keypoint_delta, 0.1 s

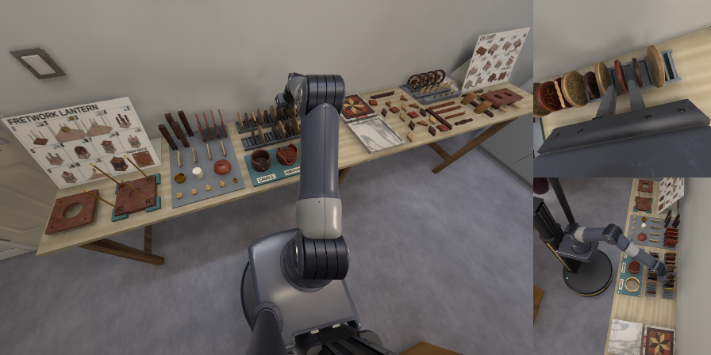R 84 580 799, -17 85 51, 95 0 32, 24. Base. Head -12 57. Camera 1486, 0 84 54, 100 0 0

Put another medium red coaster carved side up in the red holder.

R497509506 B500500500
